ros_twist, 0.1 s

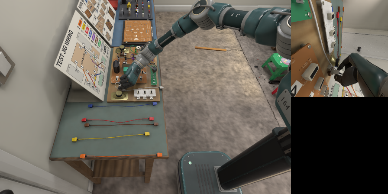R 586 -370 830, 81 7 -58, -3 100 9, 4, tips 15 33 124, 16 58 126, 6 45 63, -10 43 56, -22 42 51. Base. Camera 478 207 1550, -3 -57 -82, -100 3 1

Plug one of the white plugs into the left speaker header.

twist: {linear: {x: -0.001, y: 0.005, z: -0.005}, angular: {x: 0.00, y: 0.00, z: 0.00}}
gripper: {position: 0.000}
thumb: {thumb_x: 0.000, thumb_y: 0.000, thumb_z: 0.000}
index: {index_x: 0.000, index_y: 0.000, index_z: 0.000}
middle: {middle_x: 0.000, middle_y: 0.000, middle_z: 0.000}
ring: {ring_x: 0.000, ring_y: 0.000, ring_z: 0.000}
little: {little_x: 0.000, little_y: 0.000, little_z: 0.000}
cmd_vel: {linear: {x: 0.000, y: 0.000}, angular: {z: 0.00}}
